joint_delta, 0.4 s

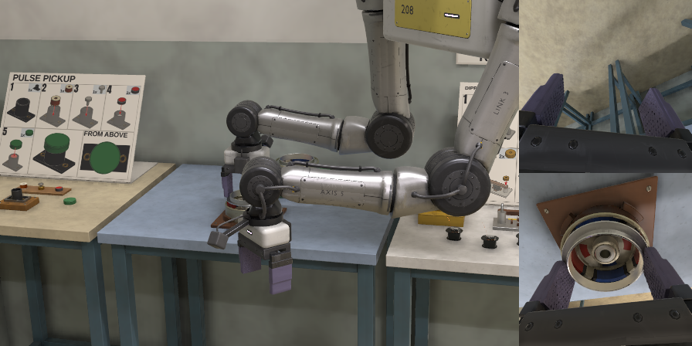R joints -10 -4 43 109 4 -99 93, 237 -452 69, 0 0 -100, -70 72 0, 87. L joints 17 -7 -32 79 3 -96 33, 449 0 81, 0 0 -100, 0 -100 0, 94. Torso joints 538. Camera 1120 1227 710, -46 -84 -30, -87 49 -3

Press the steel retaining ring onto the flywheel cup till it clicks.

R501499500481499519498487
